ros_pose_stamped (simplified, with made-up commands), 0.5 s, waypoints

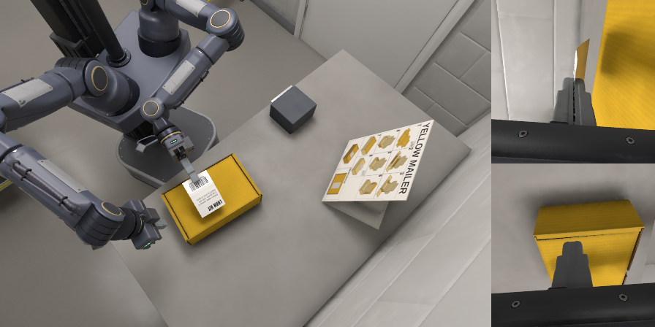R 469 -456 148, 18 29 -94, -86 51 0, 0. L 487 -306 162, 83 -50 -26, -22 14 -97, 0. Base. Camera 745 -505 964, -17 35 -92, 89 45 0
right_pose: {position: {x: 0.4687, y: -0.4555, z: 0.1477}, orientation: {x: -0.488, y: 0.855, z: 0.086, w: 0.152}}
right_gripper: {position: 0.0000}
left_pose: {position: {x: 0.4871, y: -0.3061, z: 0.1623}, orientation: {x: -0.390, y: 0.691, z: -0.529, w: 0.301}}
left_gripper: {position: 0.0000}
base: {forward: 0.0000, left: 0.0000, turn_left: 0.000}

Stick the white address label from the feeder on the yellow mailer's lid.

right_pose: {position: {x: 0.4955, y: -0.4198, z: 0.1477}, orientation: {x: -0.488, y: 0.855, z: 0.086, w: 0.152}}
right_gripper: {position: 0.0003}
left_pose: {position: {x: 0.4871, y: -0.3061, z: 0.1423}, orientation: {x: -0.390, y: 0.691, z: -0.529, w: 0.301}}
